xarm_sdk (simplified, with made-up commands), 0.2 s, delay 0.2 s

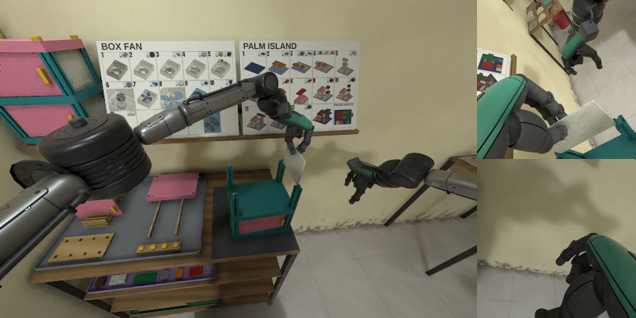R 439 -436 992, 3 6 -100, 92 -39 0, 44, tips 15 6 125, 15 87 125, 6 43 75, -10 40 66, -21 39 60. L 490 -227 1143, -1 -9 -100, -7 99 -9, 0, tips 14 -39 124, 23 -54 125, 6 -54 125, -10 -43 56, -22 -41 51. Base. Head -6 36. Camera 101 -9 1428, 79 -9 -61, -11 -99 0
right.set_servo_cartesian([439.3, -436.1, 991.9, 179.9, -4.0, 67.1])
right.set_gripper_position(388)
right.move_thumb(15.4, 6.4, 124.6)
right.move_index(14.9, 86.9, 125.2)
right.move_middle(6.5, 43.5, 74.5)
right.move_ring(-9.6, 40.5, 66.5)
right.move_little(-20.8, 39.1, 60.0)
left.set_servo_cartesian([490.0, -227.3, 1143.2, -175.0, -1.1, -175.9])
left.set_gripper_position(0)
left.move_thumb(14.4, -39.4, 124.2)
left.move_index(23.1, -53.6, 125.4)
left.move_middle(6.0, -54.0, 125.4)
left.move_ring(-10.5, -43.1, 56.1)
left.move_little(-21.7, -41.4, 51.0)
base.move(0.0, 0.0, 0.0)
head.move(-6.1, 36.0)

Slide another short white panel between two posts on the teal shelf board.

right.set_servo_cartesian([439.2, -436.0, 991.9, 179.9, -4.0, 67.2])
right.set_gripper_position(391)
right.move_thumb(15.3, 6.4, 124.6)
right.move_index(14.8, 87.5, 125.3)
right.move_middle(6.5, 43.5, 74.6)
right.move_ring(-9.7, 40.6, 66.5)
right.move_little(-20.7, 39.1, 60.0)
left.set_servo_cartesian([490.0, -226.5, 1135.9, -175.0, -1.1, -175.9])
left.move_thumb(14.9, -49.6, 120.9)
left.move_index(22.0, -48.1, 123.4)
left.move_middle(6.1, -48.3, 122.3)
left.move_ring(-10.7, -43.4, 56.0)
left.move_little(-21.3, -41.5, 51.0)
